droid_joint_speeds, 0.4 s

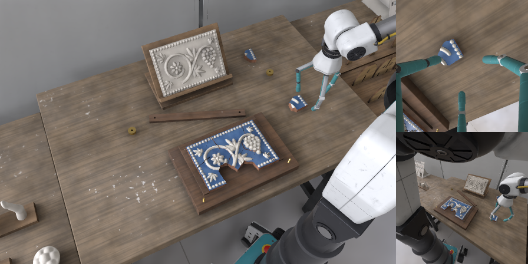R joints 58 88 -102 134 56 -61 -137, 302 -398 85, -1 0 -100, -98 -21 1, 89, tips 0 -51 199, 44 25 199, -44 25 199. Torso joints 527. Base. Camera 26 398 997, 40 -37 -84, -68 -73 0

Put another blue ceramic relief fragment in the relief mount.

[0.01, -0.18, 0.04, -0.20, 0.08, 0.00, -0.58, 0.49, 0.000, 0.000, 0.000, 0.000, 0.000, 0.000, 0.000, 0.000, 0.000, 0.000, 0.000, 0.000, 0.000]
